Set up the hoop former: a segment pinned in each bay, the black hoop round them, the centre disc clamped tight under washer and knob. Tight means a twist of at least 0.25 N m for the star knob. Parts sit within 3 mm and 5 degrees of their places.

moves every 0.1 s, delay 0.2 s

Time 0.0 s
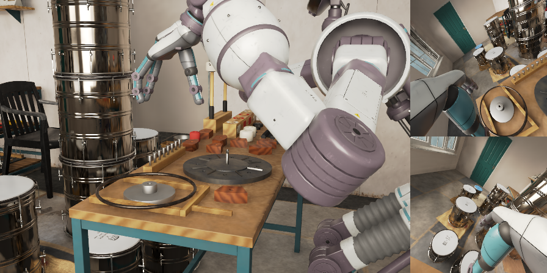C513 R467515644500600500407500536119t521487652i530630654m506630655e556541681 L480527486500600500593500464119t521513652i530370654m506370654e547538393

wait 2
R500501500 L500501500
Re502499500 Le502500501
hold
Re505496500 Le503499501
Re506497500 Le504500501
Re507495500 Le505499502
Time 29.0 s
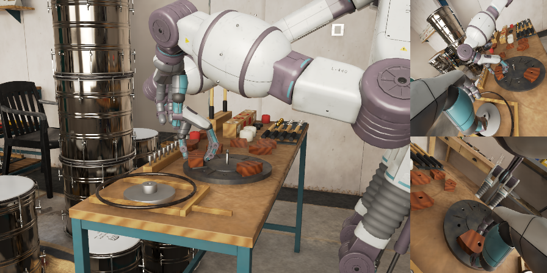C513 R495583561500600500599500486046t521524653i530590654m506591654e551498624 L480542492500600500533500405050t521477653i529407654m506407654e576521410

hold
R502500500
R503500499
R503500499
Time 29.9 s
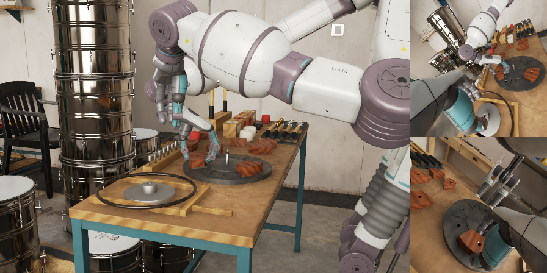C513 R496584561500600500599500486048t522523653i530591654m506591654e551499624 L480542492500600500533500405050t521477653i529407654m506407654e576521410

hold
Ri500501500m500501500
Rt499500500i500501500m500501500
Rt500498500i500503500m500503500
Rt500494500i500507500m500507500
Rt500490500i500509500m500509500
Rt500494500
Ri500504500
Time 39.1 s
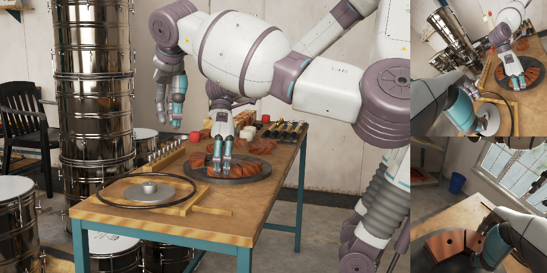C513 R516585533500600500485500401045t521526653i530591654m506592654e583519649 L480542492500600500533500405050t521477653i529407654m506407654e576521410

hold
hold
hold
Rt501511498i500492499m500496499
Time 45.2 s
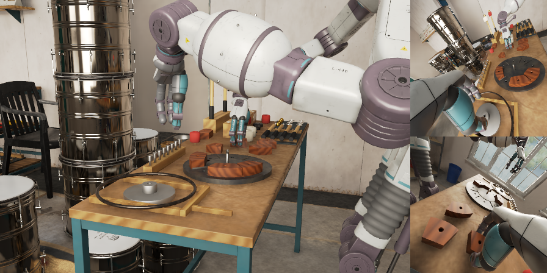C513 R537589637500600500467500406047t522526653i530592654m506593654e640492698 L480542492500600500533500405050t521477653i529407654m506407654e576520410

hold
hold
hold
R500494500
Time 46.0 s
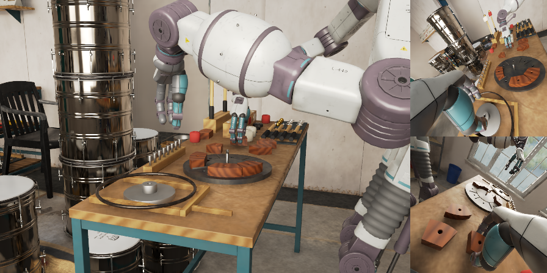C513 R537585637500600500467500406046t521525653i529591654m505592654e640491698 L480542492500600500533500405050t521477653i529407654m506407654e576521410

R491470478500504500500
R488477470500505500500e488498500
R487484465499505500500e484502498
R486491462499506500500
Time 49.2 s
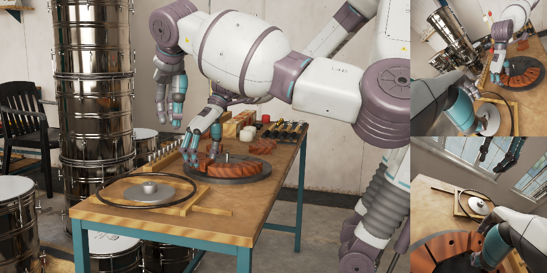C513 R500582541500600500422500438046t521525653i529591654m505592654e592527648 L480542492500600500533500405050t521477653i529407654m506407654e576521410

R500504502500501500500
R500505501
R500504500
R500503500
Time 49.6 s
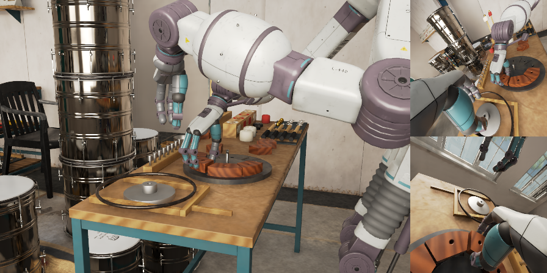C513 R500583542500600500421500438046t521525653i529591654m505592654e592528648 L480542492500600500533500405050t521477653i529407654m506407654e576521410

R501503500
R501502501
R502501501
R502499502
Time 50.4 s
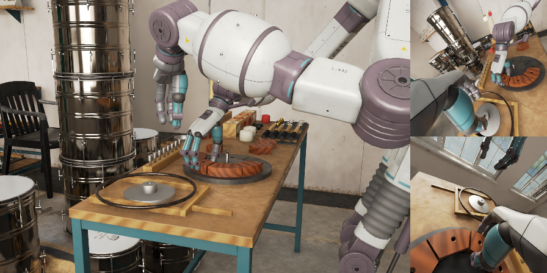C513 R501584543500600500421500438046t521525653i529591654m505592654e593528648 L480542492500600500533500405050t521477653i529407654m506407654e576521410

Rt501511498i500492499m500496499
Rt500501500i500500501m500499500
Rt500499500i500501500m500501500
R500500500
Rt500499500i500501499m500501500
Rm500501500
Rt500495500i500505500m500505500
Rt500490500i500508500m500508500
Rm500508500
Rt500495500
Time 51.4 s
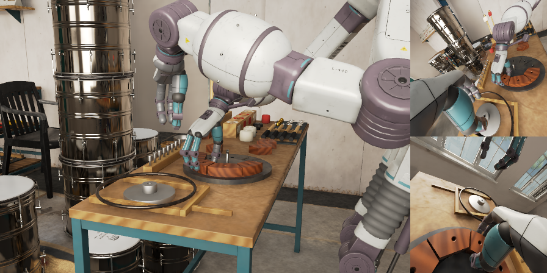C513 R501584543500600500421500438052t521522653i530595654m505595654e594528648 L480542492500600500533500405050t521477653i529407654m506407654e576521410

Rm501502500
hold
R500496500
R500490500e496495504
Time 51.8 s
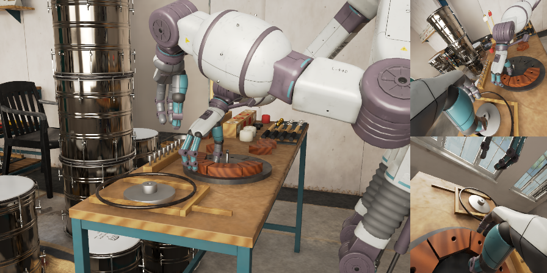C513 R501584543500600500421500438068t521514653i530602654m506602654e594528648 L480542492500600500533500405050t521477653i529407654m506407654e576521410

R501483502
R502476503500499500500
R508472510500495500500
R516473520500490500500
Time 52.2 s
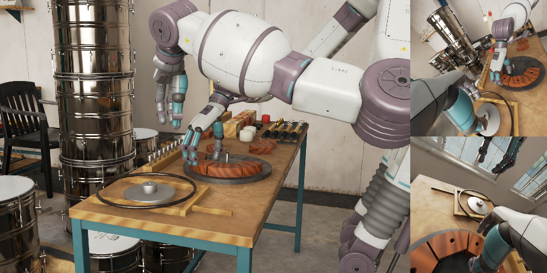C513 R501580543500600500421500438068t521514653i530602654m506602654e592527649 L480542492500600500533500405050t521477653i529407654m506407654e576521410

R523481529500486499500
R526490533500484499500
R527497535500483499500
R527501534500483499500
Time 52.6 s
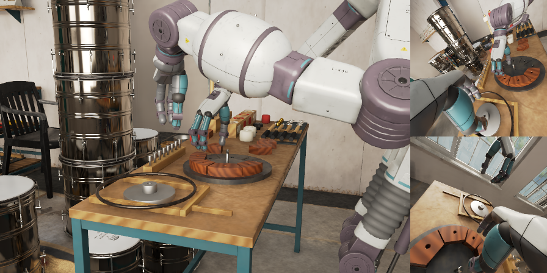C513 R508570552499600500432500427068t521514653i530602654m506602654e594520660 L480542492500600501533500405050t521477653i529407654m506407654e576521410

R527501535500483499500e518474535
R528501535499483499500e519473533
R527500536499483499500
R528500535500483498500
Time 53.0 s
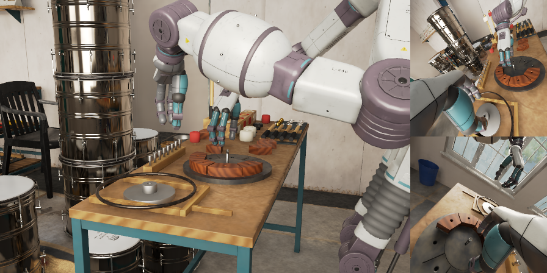C513 R520570566499600501451500413068t521514653i530602654m506602654e602511674 L480542492500600501533500405050t521477653i529407654m506407654e576521410

R527500535500483498500
R526500535500483499500
R527501535500483499500
R527501536500483499500
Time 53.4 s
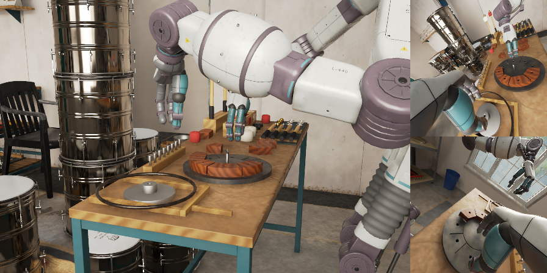C513 R530569578499600500470500404068t521514653i530602654m506602654e611501686 L481542492500600500533500405050t521477653i529407654m506407654e576521410

R527501536500483498500
R527501535500483498500
R527503534500484499500
R527508534500484499500e518487511
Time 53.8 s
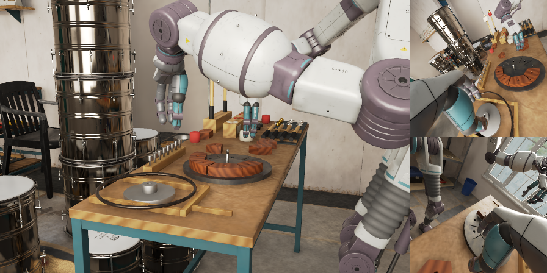C513 R542569594499600500497500400068t521514653i530602654m506602654e620494693 L481542492500600501533500405050t521477653i529407654m506407654e576521410

R525516532501485499500e514491508
R521526527501487499500e510498503
R514532518501491499500
R507533509
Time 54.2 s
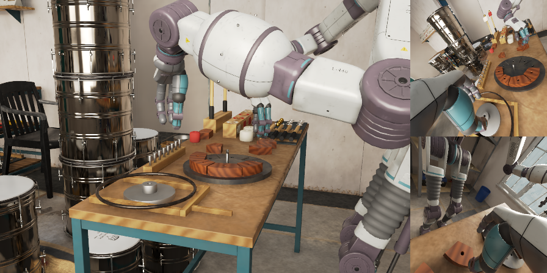C513 R553574607499600500519500402068t521514653i530602654m506602654e629489697 L481542492500600500533500405050t521477653i529407654m506407654e576521410

R502529502
R500522500
R500513500500500500500
hold
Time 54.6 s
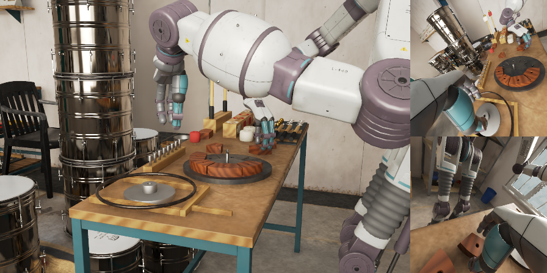C513 R555586611500600500524500403068t521514653i530602654m506602654e630493696 L480542492500600500533500405050t521477653i529407654m506407654e576521410

hold
Rt500503500i500498500m500498500
Rt500506500i500495500m500495500
Rt500509500i500491500m500492500
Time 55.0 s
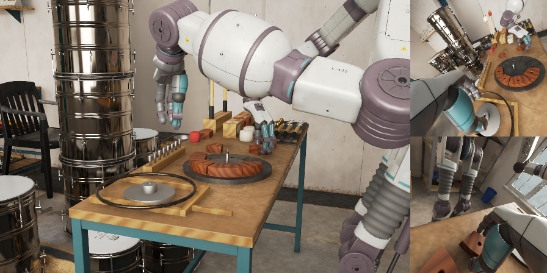C513 R556588611500600500524500403068t521514653i530602654m506602654e630494695 L480542492500600500533500405050t521477653i529407654m506407654e576521410

Rt500511500i500490500m500490500
Rt500501500i500499500m500499500
Rt501507499i500496499m500498499
Rt501515497i500491498m500496498
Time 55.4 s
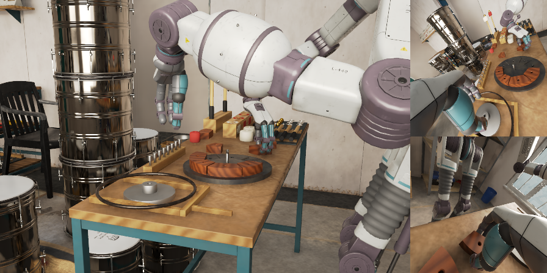C513 R556588611500600500524500403050t521523653i530593654m506593654e630494695 L480542492500600500533500405050t521477653i529407654m506407654e576521410

Rt502523495i500485497m500492498
hold
R500500500t502521496i500484498m500492499
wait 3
R500495500
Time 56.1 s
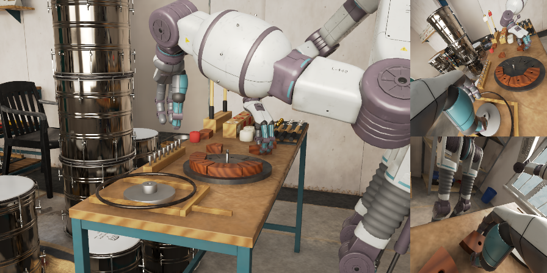C513 R556588611500600500524500403046t522525653i530592654m506593654e630494695 L480542492500600500533500405050t521477653i529407654m506407654e576521410

R500488500
R500478500
R499472498500502500500
R498471492500508500500e503488506
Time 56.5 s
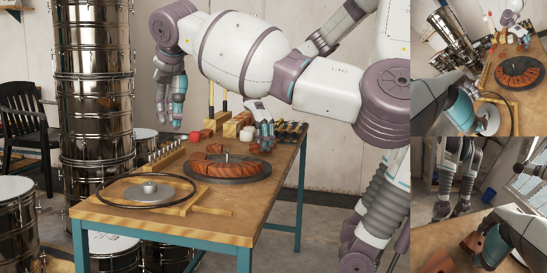C513 R556586611500600500524500403046t522525653i530591655m506592654e630494696 L480542492500600500533500405050t521477653i529407654m506407654e576521410

R497475486500514500500e504490505
R497481482500517500500
R497488481499518500500
R497494481499519500500
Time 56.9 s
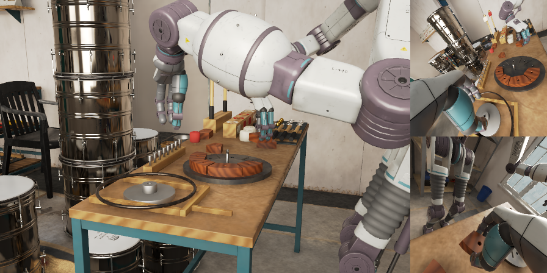C513 R555575608500600501514501401046t522525653i530591655m506592654e632489698 L480542492500600500533500405050t521477653i529407654m506407654e576521410

R497497481500519500500
R496499481500518500500
R496500481499518501500
R497501481499519501500
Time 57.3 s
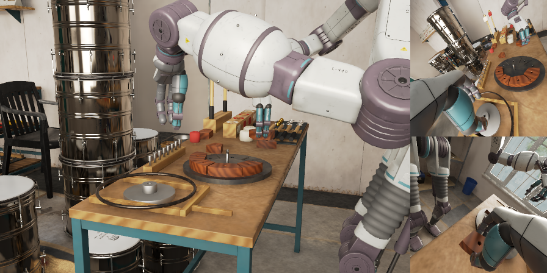C513 R553572600501600501487501401046t522525653i530591655m506592654e634490698 L480542492500600500533500405050t521477653i529407654m506407654e576521410

R497501481500519501500
R497500480500518501500
R497500480500518501500
R497500481500519501500e504518491
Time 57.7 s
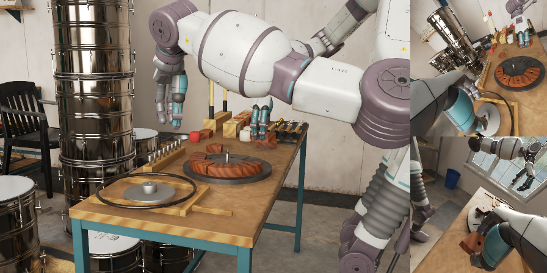C513 R552572592501600500462501408046t522525653i530591655m506592654e636494696 L480542492500600500533500405050t521477653i529407654m506407654e576521410

R497500481500519500500
R496500481500518501500
R496500481500518501500
R497500481500519501500
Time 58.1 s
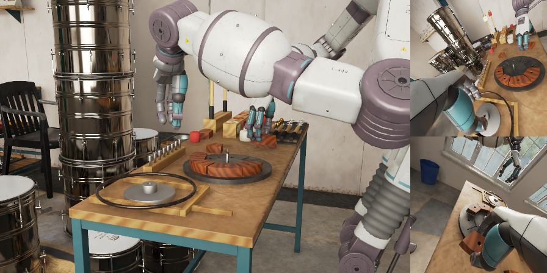C513 R550572584501600500439501421046t522525653i530591655m506592654e637502692 L480542492500600500533500405050t521477653i529407654m506407654e576521410

R497500481501519501500
R497500480501518501500
R496501481501518500500
R496500481501519500500
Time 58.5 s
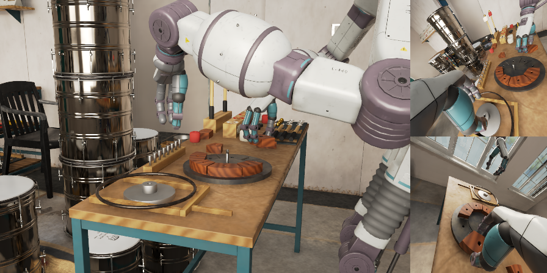C513 R549572578501600499422500437046t522525653i530591655m506592654e638513685 L480542492500600500533500405050t521477653i529407654m506407654e576521410

R497500481501519501500
R497500481501519501500
R497501481501518500500e497529466
R497501481501518500500e496527464
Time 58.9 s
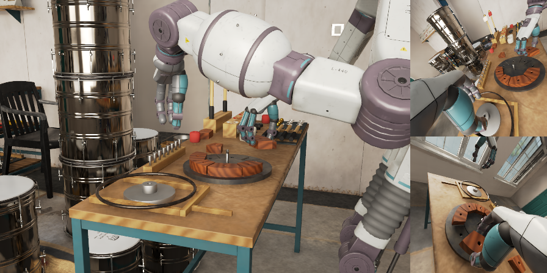C513 R547572569501600499407500463046t522525653i530591655m506592654e638526673 L480542492500600500533500405050t521477653i529407654m506407654e576521410

R496502481501519500500e497527461
R497505481501519500500e498528458
R497508481501518500500e499526459
R498515485502514500500e501520467
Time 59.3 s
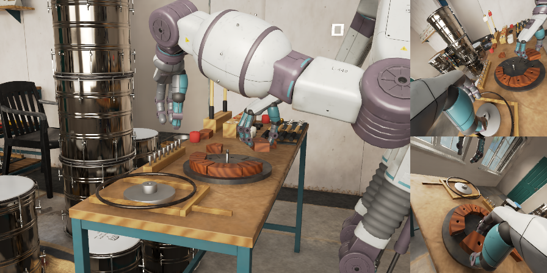C513 R546572561500600499401500489046t522525653i530591655m506592654e638538658 L480542492500600500533500405050t521477653i529407654m506407654e576520410

R498519490502509500500e503513478
R500520495501504500500e506507489
R500516499e505503496
R500510500e503500500
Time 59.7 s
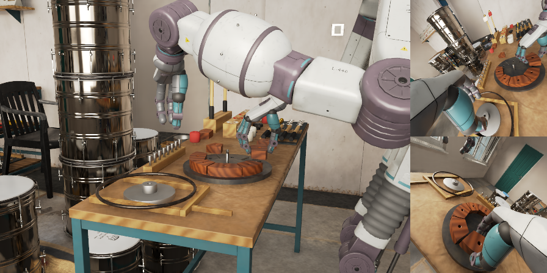C513 R544577555501600500400501510046t522525653i530591655m506592654e638546645 L480542492500600500533500405050t521477653i529407654m506407654e576520410

hold
hold
hold
R500502500500501500500
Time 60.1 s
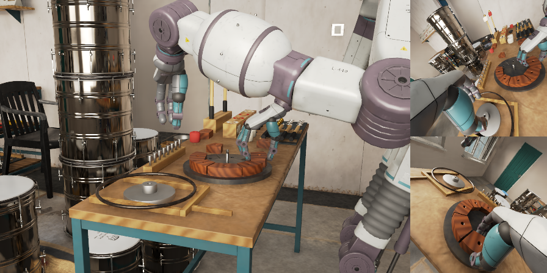C513 R544582555500600500401500511046t522525653i530591655m506592654e639546644 L480542492500600500533500405050t521477653i529407654m506407654e576520410

R500504501500502500500
R500505500
R500505500
R500504500
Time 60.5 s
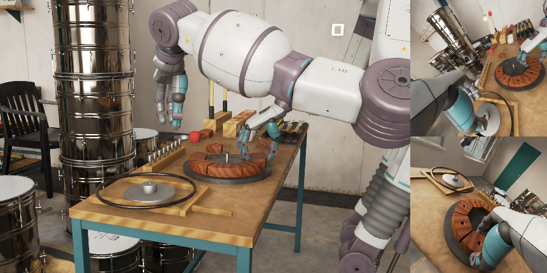C513 R544583555500600500401500512046t522525653i530591655m506592654e640547643 L480542492500600500533500405050t521477653i529407654m506407654e576521410

R499503501
hold
R498500500
R497500500
